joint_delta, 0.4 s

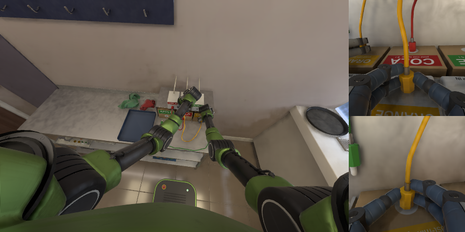R joints -7 30 47 -30 -71 -77, 672 -171 51, 16 22 -96, -13 97 20, 11, tips 0 -15 144, 12 12 146, -12 14 146. L joints -27 38 59 -36 -98 -73, 672 -8 201, 16 -12 -98, 15 98 -9, 11, tips 0 16 143, 12 -11 146, -12 -14 147. Torso joints 816. Base. Camera 107 7 949, 55 7 -83, 12 -99 0

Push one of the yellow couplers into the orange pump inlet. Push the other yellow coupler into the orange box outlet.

R499477553506475483499t500497500i500506499m500503499 L500483555497469476499t500503501i500494500m500496499 B500500500
